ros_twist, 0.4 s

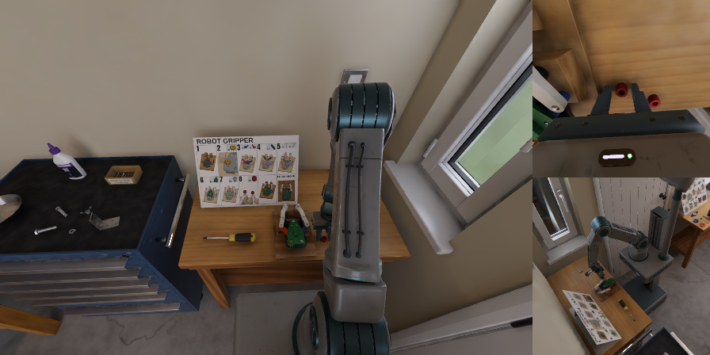R 384 -95 19, -17 0 -99, -1 -100 0, 35. Base. Camera 3 146 770, 68 -3 -73, -5 -100 0

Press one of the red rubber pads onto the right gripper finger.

twist: {linear: {x: 0.000, y: 0.000, z: -0.001}, angular: {x: 0.00, y: 0.00, z: 0.00}}
gripper: {position: 0.000}
cmd_vel: {linear: {x: 0.000, y: 0.000}, angular: {z: 0.000}}
